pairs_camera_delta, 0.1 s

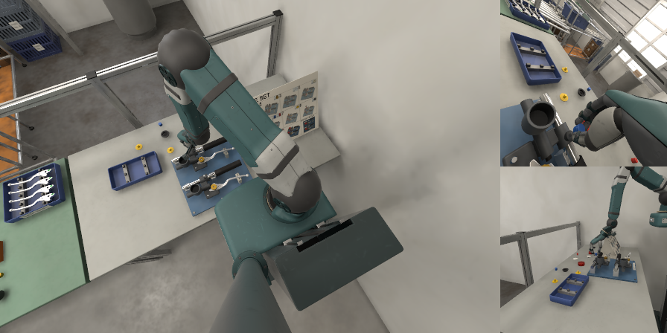R -276 -93 915, 0 38 93, -76 -60 25, 11, tips 15 34 125, 24 60 125, 6 60 125. Base. Head -25 68. Camera 934, 0 -37 -93

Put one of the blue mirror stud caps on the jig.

position x=+1 y=+1 z=+0 rotation rx=+0.1 ry=+0.2 rz=+0.1 grip=-11 thumb thumb_x=+0 thumb_y=+6 thumb_z=-2 index index_x=-1 index_y=-3 index_z=-1 middle middle_x=+0 middle_y=-3 middle_z=-1 | base forward=+0 left=+0 turn_left=+0.0
